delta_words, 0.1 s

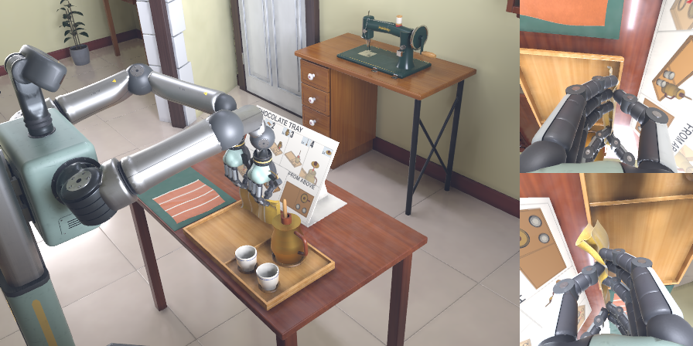R -67 1007 1436, -6 100 4, -79 -3 -61, 0, tips 0 -11 144, 23 -1 144, 0 6 148, -23 -5 144. L -144 1000 1526, 0 100 -1, 80 1 60, 0, tips 0 19 143, 23 6 144, 0 2 145, -23 6 144. Base. Camera 1883, -4 53 84, 100 8 0

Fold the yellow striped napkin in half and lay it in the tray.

R left 13 down 22 near 9 tipaway 0t500512495i500500500m500488495r500499499 L left 16 down 24 near 10 tipaway 0t500496498i500500500m500504498r500500500 B500500500
